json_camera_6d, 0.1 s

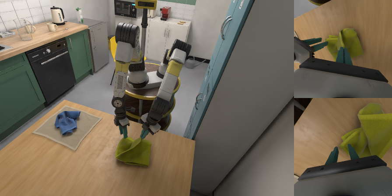R -152 238 1012, 4 87 50, 60 38 -70, 37. L -23 223 906, -33 71 62, 65 65 -39, 2. Camera 873, 8 -78 -62
{"right": {"position": [-0.152, 0.238, 1.012], "rotation": [0.800, -0.323, 0.505, 0.598, 0.381, -0.705], "gripper": 0.037}, "left": {"position": [-0.023, 0.223, 0.906], "rotation": [0.679, -0.278, 0.680, 0.655, 0.648, -0.389], "gripper": 0.002}}

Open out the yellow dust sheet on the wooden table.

{"right": {"position": [-0.150, 0.248, 1.021], "rotation": [0.826, -0.308, 0.472, 0.560, 0.347, -0.753], "gripper": 0.037}, "left": {"position": [-0.023, 0.222, 0.906], "rotation": [0.678, -0.278, 0.680, 0.655, 0.649, -0.388], "gripper": 0.000}}
